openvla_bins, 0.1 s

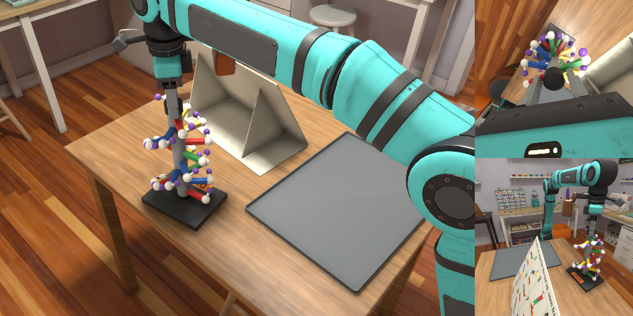R -130 -109 857, 1 75 66, -15 -65 74, 49. Camera 1524, 0 -75 -66

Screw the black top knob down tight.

128 128 128 128 102 105 115
